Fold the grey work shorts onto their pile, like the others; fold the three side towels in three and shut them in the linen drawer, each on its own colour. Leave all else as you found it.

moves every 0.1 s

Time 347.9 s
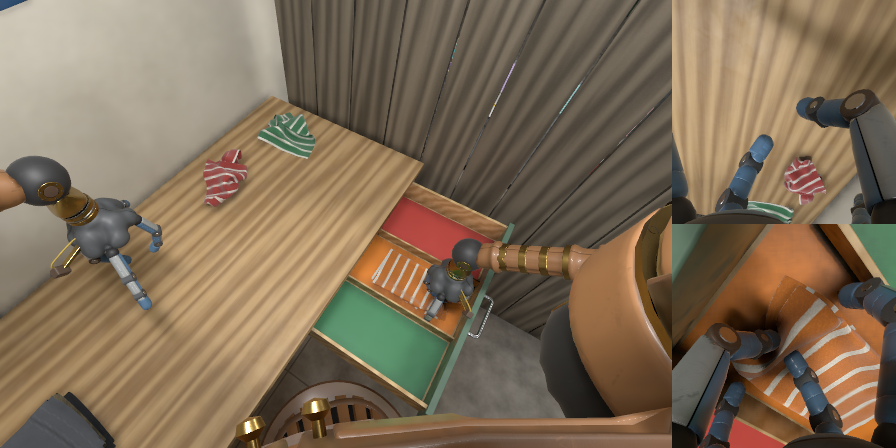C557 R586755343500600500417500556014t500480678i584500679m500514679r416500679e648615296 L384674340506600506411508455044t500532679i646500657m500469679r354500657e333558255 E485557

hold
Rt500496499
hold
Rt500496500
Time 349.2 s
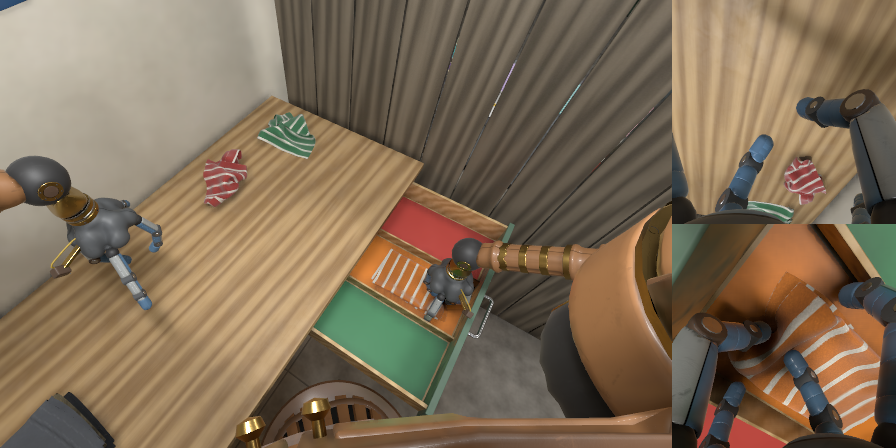C557 R585753343500600500417500556027t500467679i585500679m500514679r416500679e649615296 L384674340506600506411508455044t500532679i646500657m500469679r354500657e333558255 E485557

R500488498
R500487498
R500486499
R501487500
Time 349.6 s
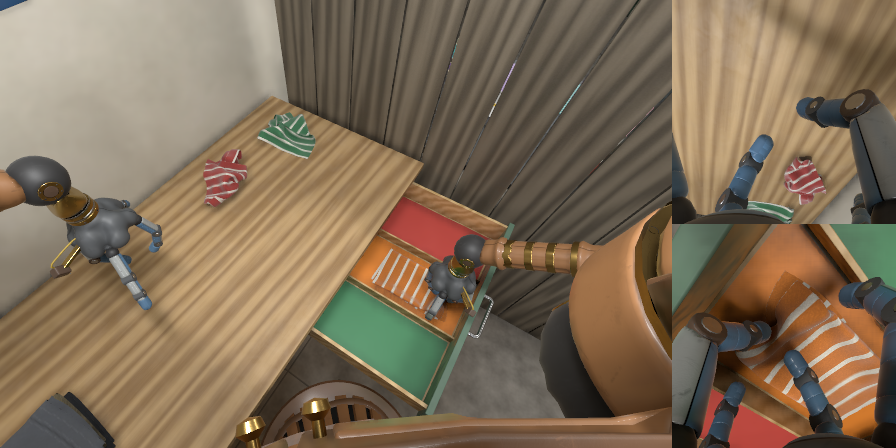C557 R585748343500600500417500556027t500467679i585500679m500514679r416500679e651611295 L384674340506600506411508455044t500532679i646500657m500469679r354500657e333558255 E485557

R500488500
R501491499
R501494499
R500496499
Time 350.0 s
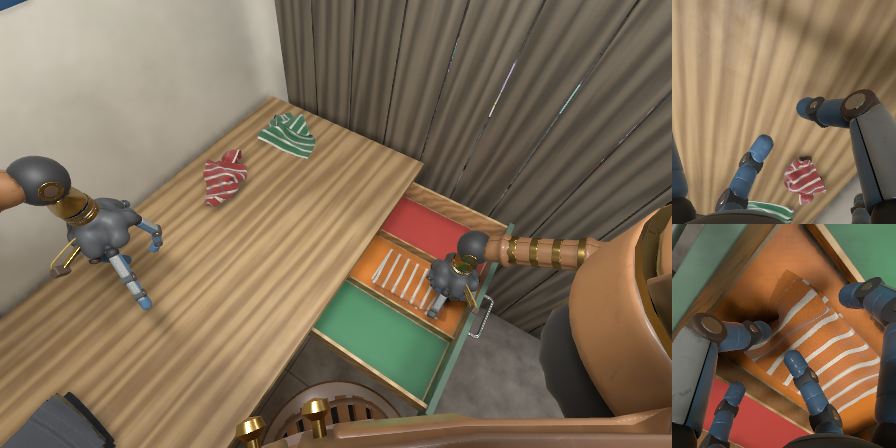C557 R586744343500600500417500556027t500467679i585500679m500514679r416500679e652609295 L384674340506600506411508455044t500532679i646500657m500469679r354500657e333558255 E485557

hold
hold
hold
R495496495
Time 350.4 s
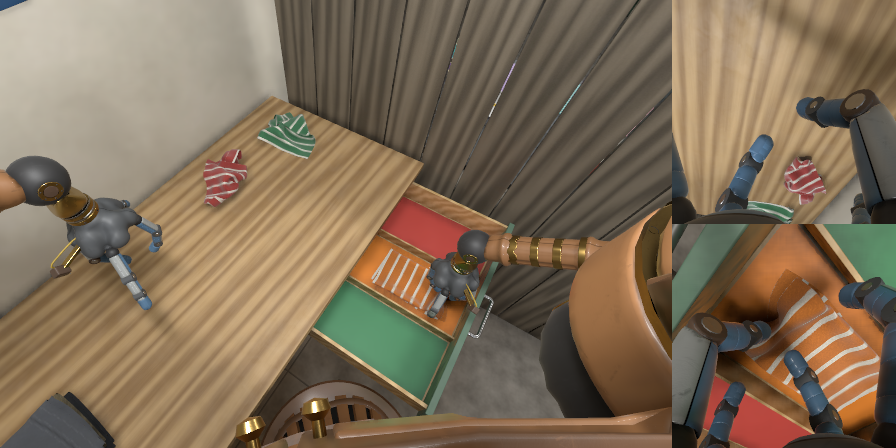C557 R585743343500600500417500556027t500467679i585500679m500514679r416500679e652609295 L384674340506600506411508455044t500532679i646500657m500469679r354500657e333558255 E485557

R490492491
R489490489
R490491490
R494495494
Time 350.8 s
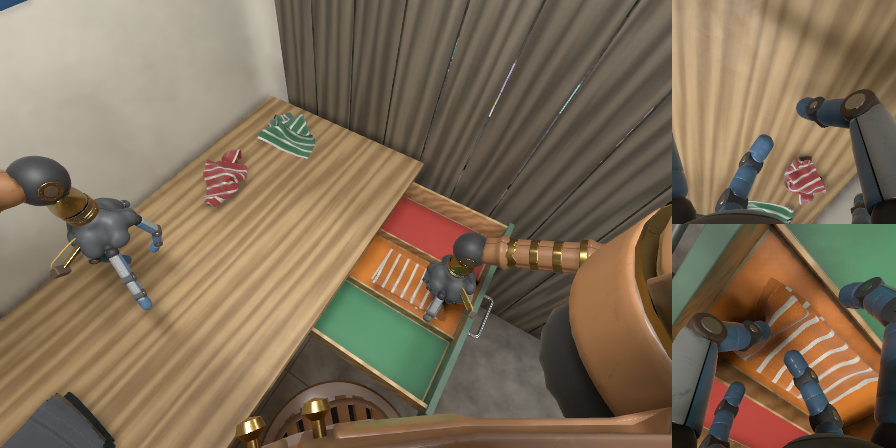C557 R581740339500600500417500556027t500467679i585500679m500514679r416500679e653608294 L384674340506600506411508455044t500532679i646500657m500469679r354500657e333558255 E485557

hold
hold
hold
Rt500504500i506500499m500503500r495500500
Ri507500499r500500501
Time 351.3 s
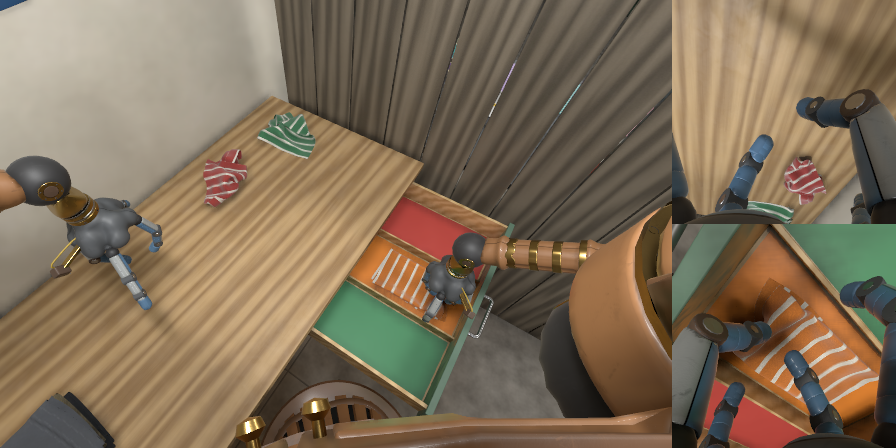C557 R581740339500600500417500556026t500469679i588500679m500515679r413500679e653609294 L384674340506600506411508455044t500532679i646500657m500469679r354500657e333558255 E485557

Rt500504500i507500499r500500501
Rt500504500i507500499m500503500r500500501
Rt500504500i507500499m500503500
Rt500504500i507500499r498500500
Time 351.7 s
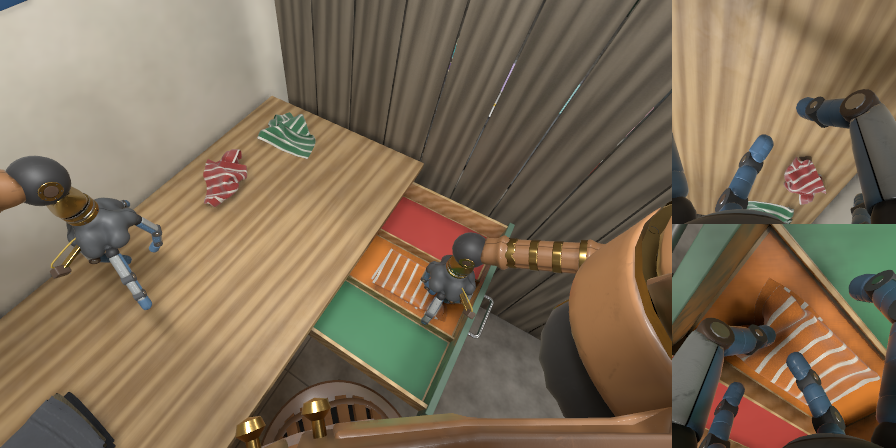C557 R581740339500600500417500556024t500475679i596500678m500519679r413500680e653609294 L384674340506600506411508455044t500532679i646500657m500469679r354500657e333558255 E485557

Rt500504500i507500498m500503500r498500500
Rt500504500i507500498m500503500
Rt500504500i507500498r498500500
Ri507500498m500503500
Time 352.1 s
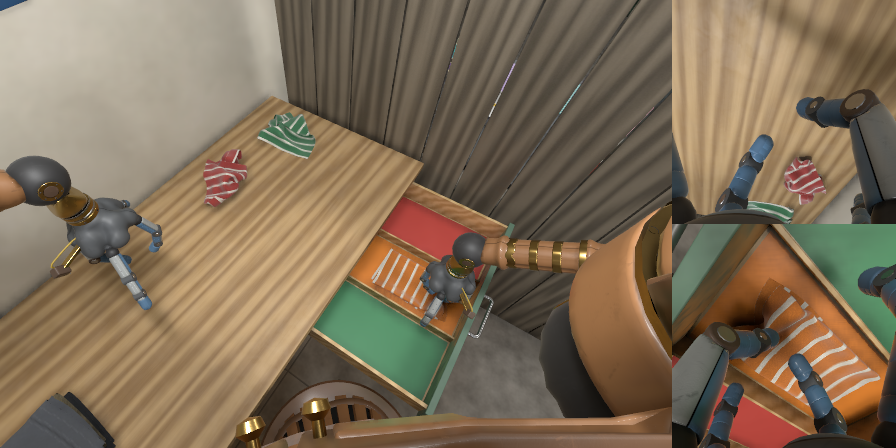C557 R581740339500600500417500556022t500480679i605500676m500521679r411500680e653609294 L384674340506600506411508455044t500532679i646500657m500469679r354500657e333558255 E485557

Ri507500498m500503500r498500500
Ri507500498
R500500499i507500498
R498503498i507500497r499500500
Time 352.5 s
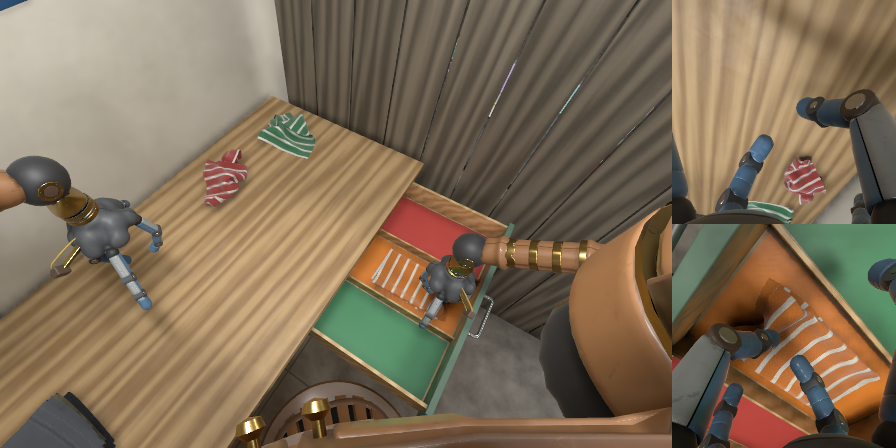C557 R581740339500600500417500556024t500480679i613500673m500524679r410500680e653609294 L384674340506600506411508455044t500532679i646500657m500469679r354500657e333558255 E485557

R496507496i507500497
R496512496500501500500i507500497r499500500
R498516496i507500497r499500500
R499518497i507500497
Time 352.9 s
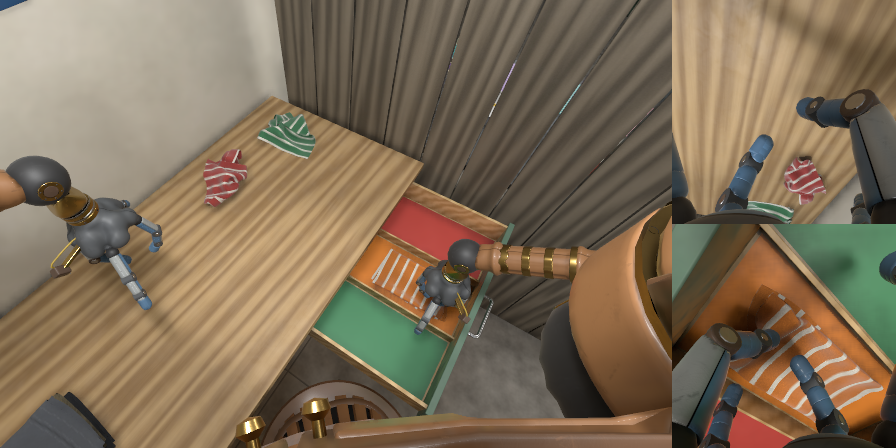C557 R579746337500600500417500556024t500480679i621500669m500524679r409500680e651613293 L384674340506600506411508455044t500532679i646500657m500469679r354500657e333558255 E485557

R500518498i507500497r499500500
R501514499i506500497
R500509499i505500497r499500500
R499504499i505500497r499500500
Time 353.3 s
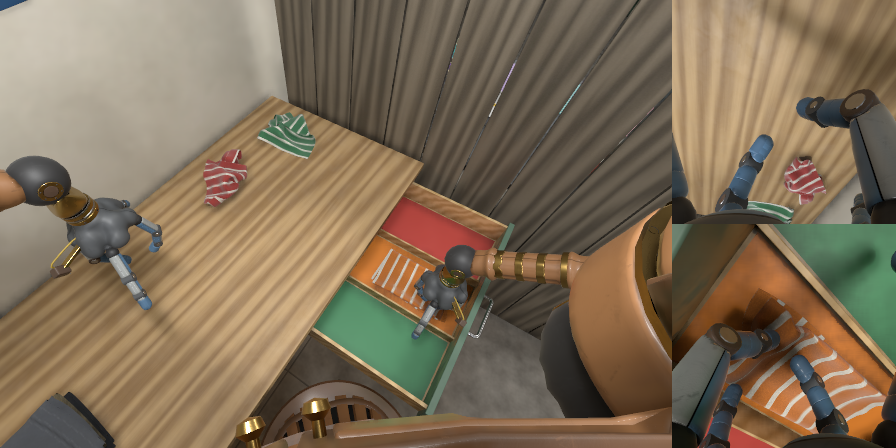C557 R579752337500600500417500556024t500480679i629500666m500524679r408500680e648617293 L384674340506600506411508455044t500532679i646500657m500469679r354500657e333558255 E485557

hold
Rr499500500
Ri502500499r499500500
R501500500i502500499r499500500
Ri502500499r499500500
R500501499i502500499r499500500
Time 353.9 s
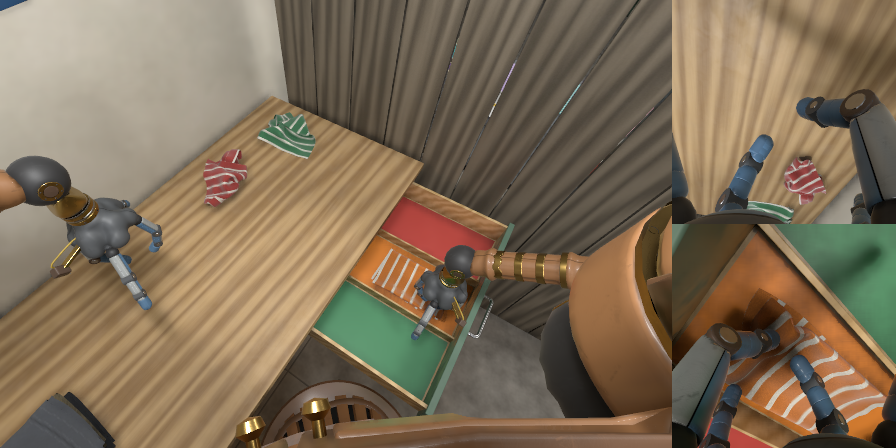C557 R579752337500600500417500556024t500480679i632500665m500524679r407500680e648617293 L384674340506600506411508455044t500532679i646500657m500469679r354500657e333558255 E485557

R500502499i502500499r499500500
Ri502500499r499500500
R500501499i502500499r499500500
R500501499i502500499r499500500
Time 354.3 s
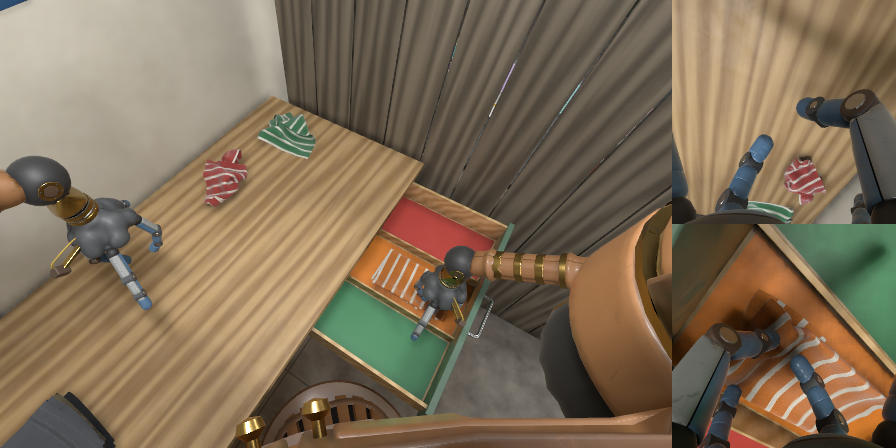C557 R579753337500600500417500556024t500480679i633500664m500524679r406500680e648618293 L384674340506600506411508455044t500532679i646500657m500469679r354500657e333558255 E485557

R500501499i502500499r499500500
Ri502500499r499500500
Ri502500499r499500500
Ri502500499r499500500
Ri502500499r499500500
R500500499i502500499r499500500
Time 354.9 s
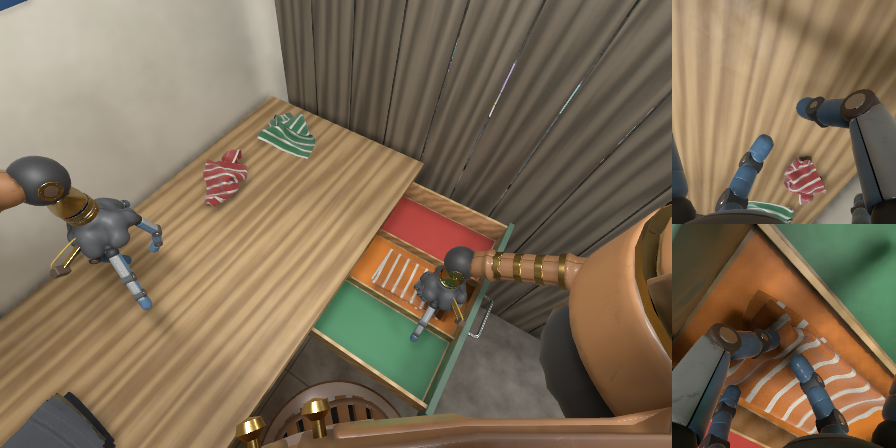C557 R579754337500600500417500556024t500480679i637500662m500524679r404500680e648618293 L384674340506600506411508455044t500532679i646500657m500469679r354500657e333558255 E485557

R500501499i502500499r499500500
R500501499i502500499r499500500
R500501499i502500499r499500500
R500502499r499500500
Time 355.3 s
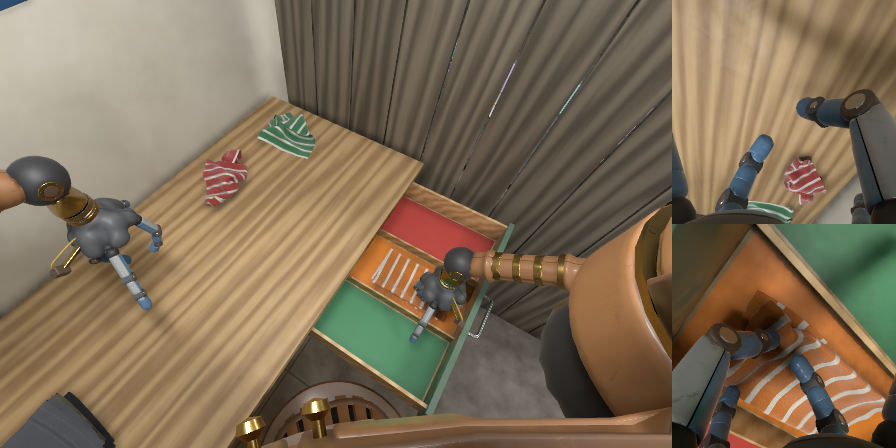C557 R579754337500600500417500556024t500480679i640500660m500524679r403500680e648618293 L384674340506600506411508455044t500532679i646500657m500469679r354500657e333558255 E485557

Rr499500500
R500501500r499500500
Rr499500500
Rr499500500
Rr499500500
Rr499500500
Rr499500500
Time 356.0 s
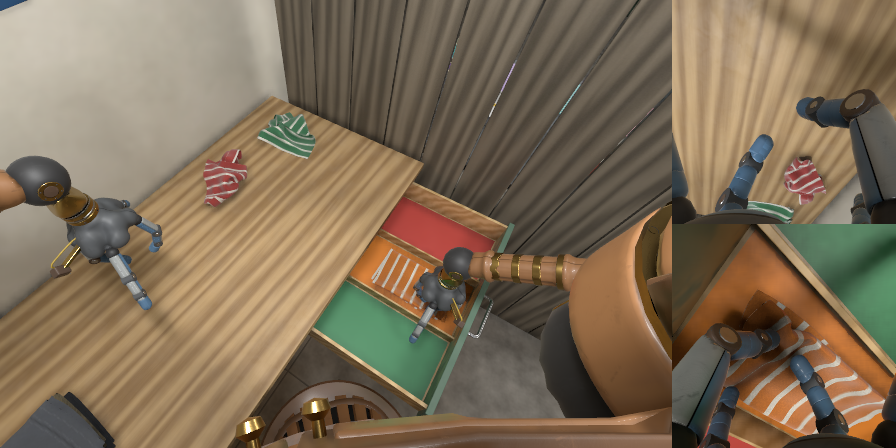C557 R579755337500600500417500556024t500480679i641500660m500524679r401500680e647619293 L384674340506600506411508455044t500532679i646500657m500469679r354500657e333558255 E485557

R500501499r499500500
R500502499r499500500
Rr499500500
R500501499r499500500
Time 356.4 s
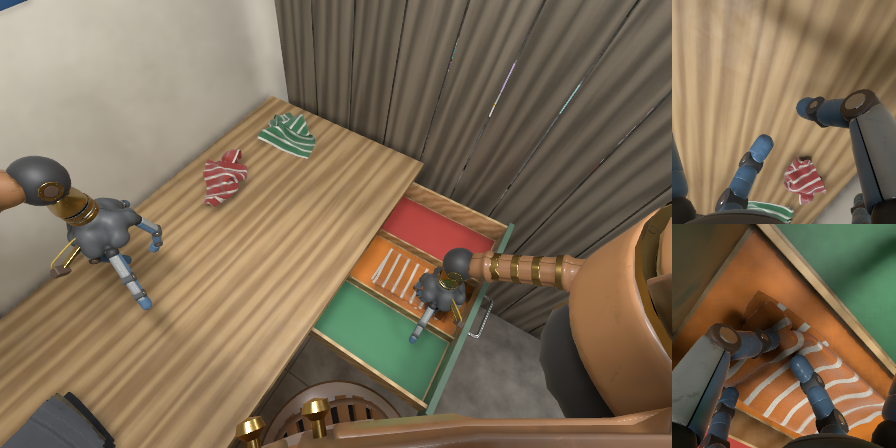C557 R579756337500600500417500556024t500480679i641500660m500524679r400500680e647619293 L384674340506600506411508455044t500532679i646500657m500469679r354500657e333558255 E485557

R500501499r499500500
R500501499r499500500
Rr499500500
Rr499500500
Rr498500500
hold
Rr498500500
R500501499r498500500
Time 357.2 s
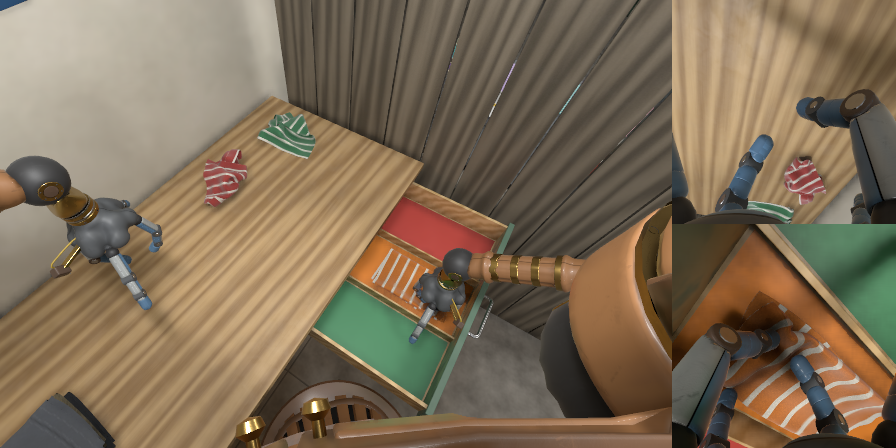C557 R579756337500600500417500556024t500480679i641500660m500524679r397500680e647620293 L384674340506600506411508455044t500532679i646500657m500469679r354500657e333558255 E485557

Rr498500500
R500501499r498500500
Rr498500500
Rr497500499
Rr497500499
Rr497500499
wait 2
R500501500
hold
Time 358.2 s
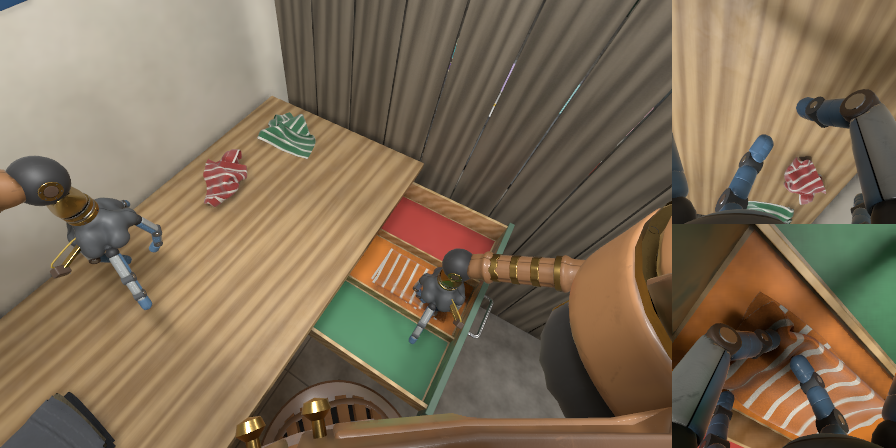C557 R579757337500600500417500556024t500481679i641500660m500524679r391500679e647620294 L384674340506600506411508455044t500532679i646500657m500469679r354500657e333558255 E485557

R500501499
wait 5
Rt500496499
hold
hold
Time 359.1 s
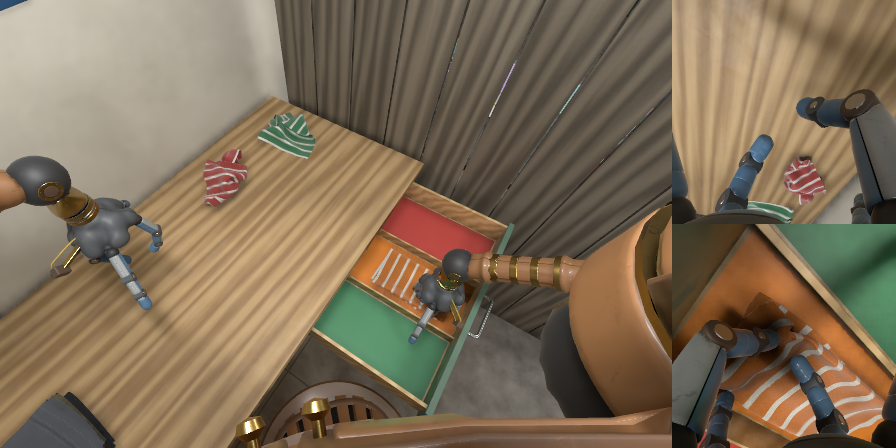C557 R579757337500600500417500556026t500478677i641500660m500524678r390500679e647620294 L384675340506600506411508455044t500532679i646500657m500469679r354500657e333558255 E485557

Rt500496500
Rt500496500
Rt500496500
Rt500496500
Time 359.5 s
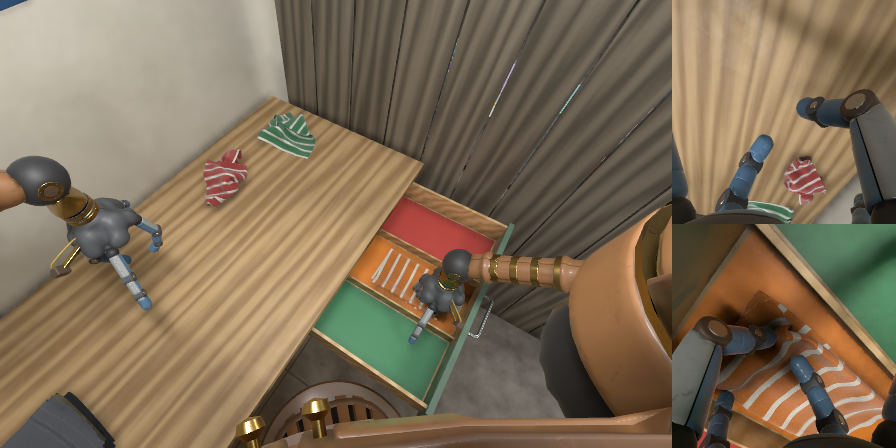C557 R579757337500600500417500556030t500474677i641500660m500524678r390500679e647620293 L384674340506600506411508455044t500532679i646500657m500469679r354500657e333558255 E485557

Rt500496500
Rt500496500
Rt500495500
Rt500494501
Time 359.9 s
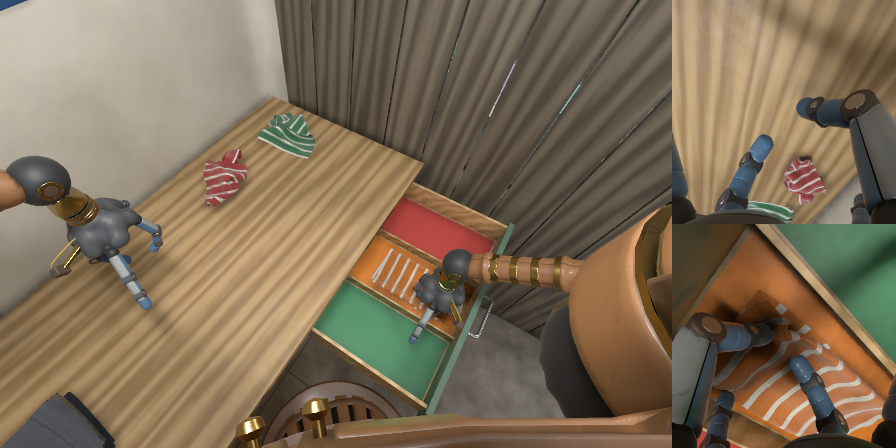C557 R579757337500600500417500556035t500469677i641500660m500524678r390500679e647620293 L384674340506600506411508455044t500532679i646500657m500469679r354500657e333558255 E485557

Rt500493501
Rt500493501
Rt500493501
Rt500492501
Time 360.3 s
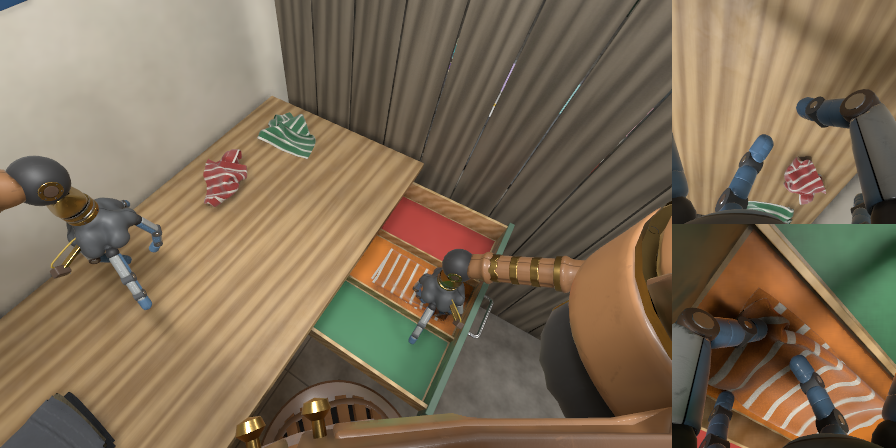C557 R579757337500600500417500556042t500462678i641500660m500524678r390500679e647620293 L384674340506600506411508455044t500532679i646500657m500469679r354500657e333558255 E485557

R500497500t500493501
R499492500
R499486500
R500481501
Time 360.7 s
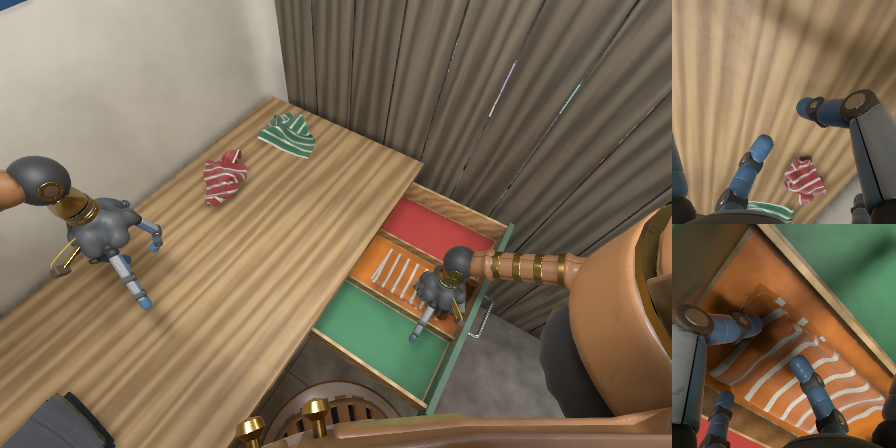C557 R579752337500600500417500556048t500456678i640500660m500524679r390500679e648618293 L384674340506600506411508455044t500532679i646500657m500469679r354500657e333558255 E485557

R500503499
hold
hold
hold
hold
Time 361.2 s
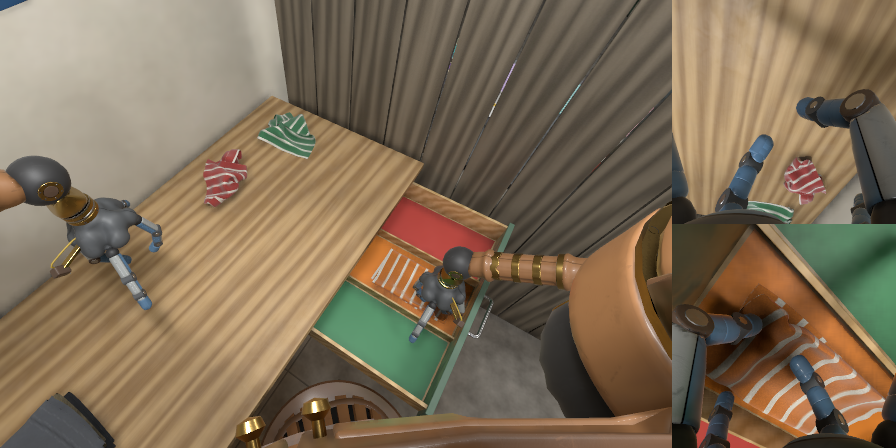C557 R579754337500600500417500556048t500456678i640500660m500524679r390500679e647619293 L384674340506600506411508455044t500532679i646500657m500469679r354500657e333558255 E485557

R500494499
R500487500
R500479501
R500475502
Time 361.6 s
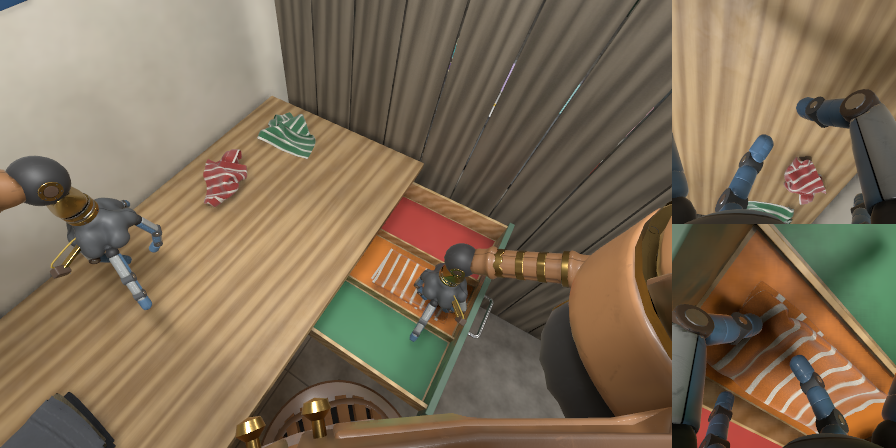C557 R579749338500600500417500556048t500456678i640500660m500524679r390500679e649616293 L384674340506600506411508455044t500532679i646500657m500469679r354500657e333558255 E485557

R499473502
R499474502
R500479502
R501485501
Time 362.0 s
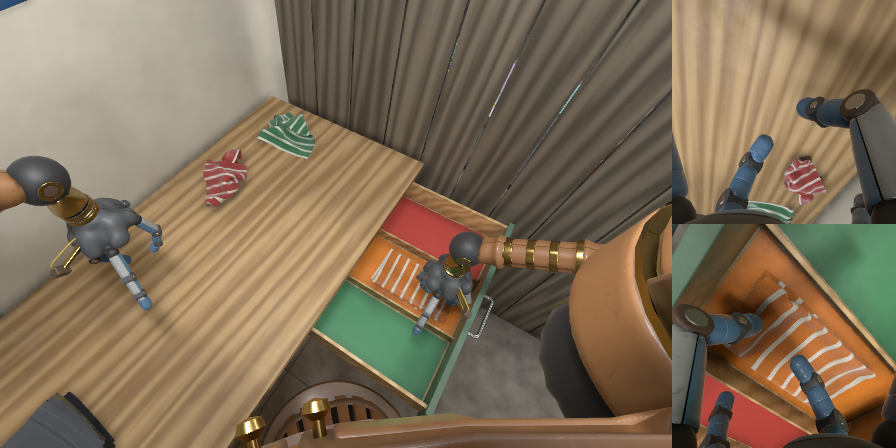C557 R579738339500600500417500556048t500456678i640500660m500524679r390500679e652609294 L384674340506600506411508455044t500532679i646500657m500469679r354500657e333558255 E485557

R501492500
hold
hold
R497493504501501501500t500507500i502500500m500514500r470500485 L502501506501501500500
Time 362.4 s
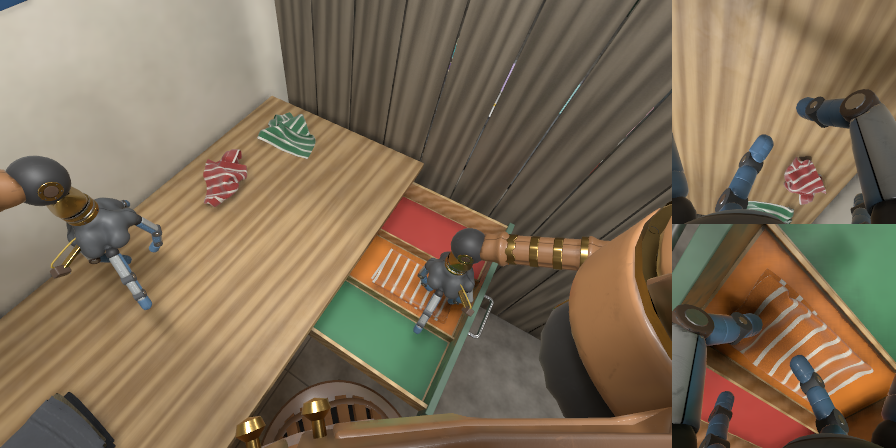C557 R579736339500600500417500556048t500456678i640500660m500524679r390500679e653608294 L384674340506600506411508455044t500532679i646500657m500469679r354500657e333558255 E485557

R494485509501502502500t500505500m500516500r464500480 L505503515502501501500
R491477513501504503500 L509505524503502502500
R489472516502505503500i503500498 L511507530503503502500
R487470519502505504500r496500496 L511507532504503502500e511510530
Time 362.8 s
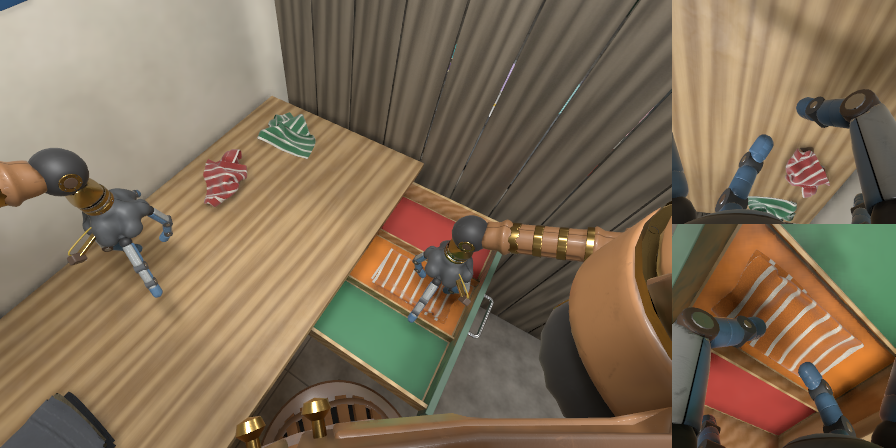C557 R575726345496600502421496561059t500461678i644500659m500539679r356500660e654605295 L388677350505599509409508458044t500532679i646500657m500469679r354500657e335562264 E485557

R484471521502505504500 L509507532504503503500e511507529
R483472520503505504500r497500497 L508507530504503503500e512509527
R482473519502506504500r496500496 L509508530505503503500e512511525
R481472518501507505500 L508508529505503502500e512511523
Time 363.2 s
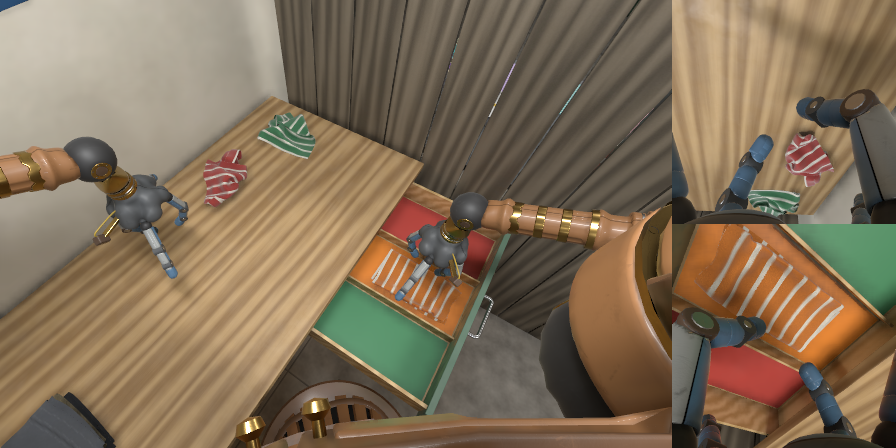C557 R567714354491599506427489567059t500461679i646500658m500540679r357500660e654603297 L392681365501599514407507463044t500532679i646500657m500469679r354500657e340565275 E485557

R480472516499507507500 L508510527504503502500e513513523
R481471516497509508500 L508510527503503502500e514510524
R482471518496510509500 L508509527503503502500
R480472519495510510500e495500510 L507508526503503503500
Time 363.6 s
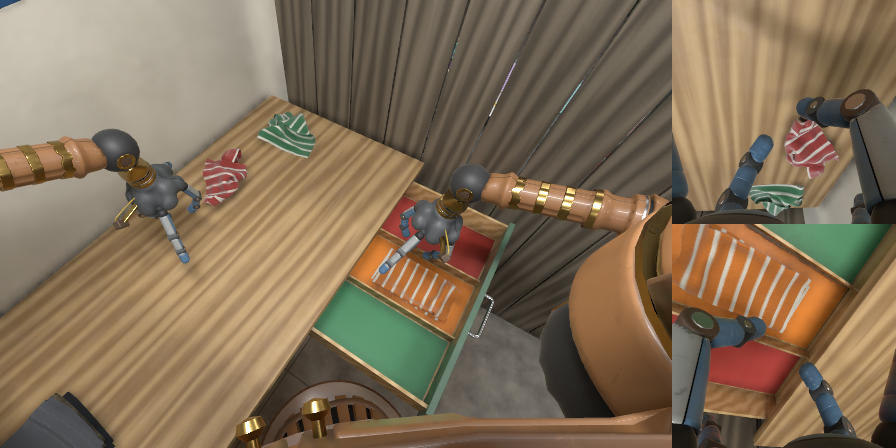C557 R558700362480598504438484577059t500461679i646500658m500540679r357500660e653602300 L395685378500598518405505468044t500532679i646500657m500469679r354500657e346569285 E485557

R478474519495510510500e492501512 L506508525503503503500
R477477517495510510500e492506511 L504509525503502502500
R477478516495510510500 L504510526502502502500
R477478516496510509500 L504509525502503502500
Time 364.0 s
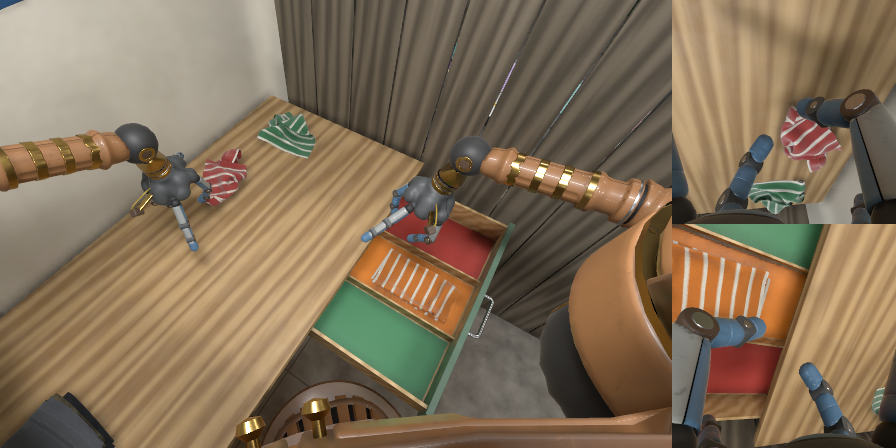C557 R548690371466594500454484587059t500461679i646500658m500540679r357500660e650604304 L397689390497598521404503472044t500532679i646500657m500469679r354500657e353573294 E485557

R478479517496510509500 L505508522503503502500
R481483513496508508500 L504507517503502502500
R486487508498505505500 L503505511
R493493503500502503500 L502501505
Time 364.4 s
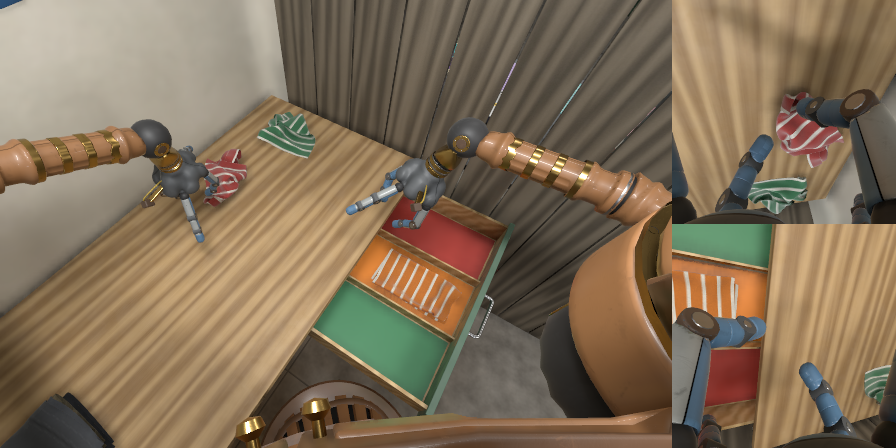C558 R539682377456590499467485593059t500461679i646500658m500540679r357500660e647607307 L399693398495597523403501475044t500532679i646500657m500469679r354500657e358577299 E485557

R498497499 L500499500501501500500
hold
R499499498500500500500
hold
